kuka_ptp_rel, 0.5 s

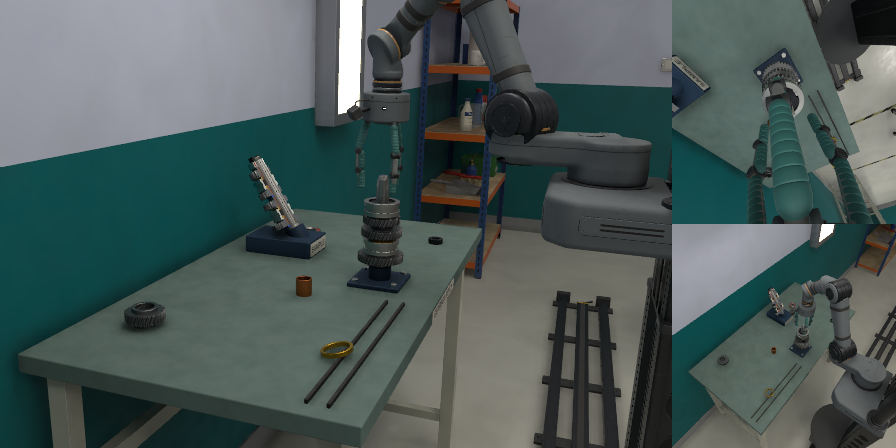R joints -3 28 19 114 -14 55 40, 510 -129 231, 0 0 -100, -98 -18 0, 81. Torso joints 804. Base. Camera 116 1285 516, 32 -91 -25, -94 -34 2

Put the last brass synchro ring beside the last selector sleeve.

PTP_REL {A1 -4.80, A2 -1.90, A3 -7.69, A4 -0.32, A5 -3.01, A6 9.47, A7 3.87}
GRIP(76.0)
